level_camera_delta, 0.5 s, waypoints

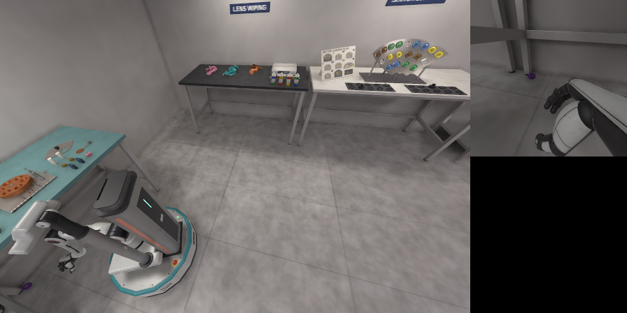R -1521 1555 204, -21 84 -50, -95 -6 29, 63, tips 22 24 177, 33 108 178, 9 108 178, -14 57 94, -30 56 85. Base. Camera 1618, -4 73 68, 100 6 0

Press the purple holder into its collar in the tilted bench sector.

R500500500500500500501t500500500i500500500m500500500r500500499l500500500 B643544475
